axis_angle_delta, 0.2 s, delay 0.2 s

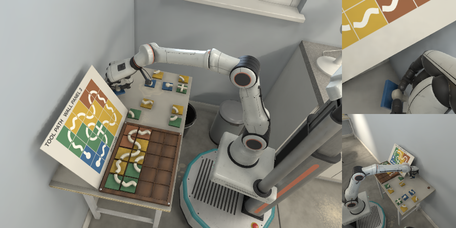R 787 17 59, 21 -18 -96, 82 56 7, 9, tips 25 45 154, 25 86 156, 9 64 89, -14 60 80, -31 59 72. Base. Camera 312 756 930, 14 -62 -77, -93 -35 11

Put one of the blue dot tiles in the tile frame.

position: -10.4 -0.9 0.2; rotation: 0.08 0.15 0.99 3.6; gripper: 0.0; thumb: 0.1 0.6 -0.2; index: 0.1 -0.7 -0.3; middle: 0.0 0.0 0.0; ring: -0.1 0.0 0.0; little: 0.1 0.0 0.0
base: 0.0 0.0 0.0
